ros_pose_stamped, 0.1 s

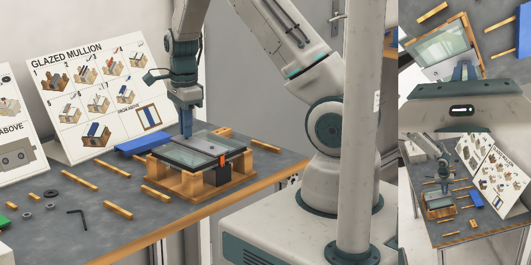R 552 -43 966, 0 0 -100, 95 -30 0, 11. Base. Camera -609 947 1558, 70 -62 -36, -67 -74 -3
pose: {position: {x: 0.5523, y: -0.0431, z: 0.9664}, orientation: {x: 0.806, y: 0.591, z: 0.000, w: 0.000}}
gripper: {position: 0.0110}
base: {forward: 0.0000, left: 0.0000, turn_left: 0.000}

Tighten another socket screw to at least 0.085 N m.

pose: {position: {x: 0.5523, y: -0.0433, z: 0.9664}, orientation: {x: 0.795, y: 0.606, z: 0.000, w: 0.000}}
base: {forward: 0.0000, left: 0.0000, turn_left: 0.001}
